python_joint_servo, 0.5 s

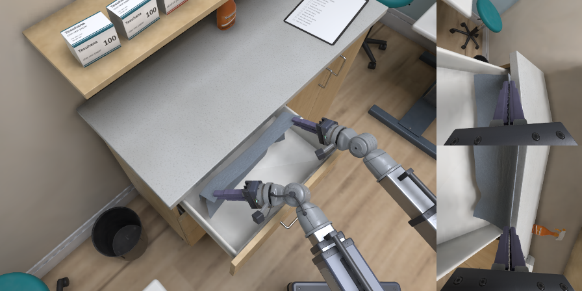R joints -32 104 105 24 -31 62, 715 302 912, 62 63 -47, 33 33 88, 2. L joints 26 3 10 -57 -58 -36, 459 561 912, 16 87 -47, 37 39 85, 2. Torso joints 534. Camera 130 550 1865, 46 1 -89, 0 -100 -1
right.servo_j([-0.556, 0.104, 0.105, 0.422, -0.537, 1.091])
right.gripper.move(0.002)
left.servo_j([0.459, 0.003, 0.010, -0.988, -1.010, -0.629])
left.gripper.move(0.002)
torso.move(0.534)

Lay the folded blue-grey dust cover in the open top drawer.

right.servo_j([-0.555, 0.103, 0.104, 0.422, -0.520, 1.091])
right.gripper.move(0.000)
left.servo_j([0.459, 0.003, 0.010, -1.006, -1.011, -0.621])
left.gripper.move(0.000)
torso.move(0.518)
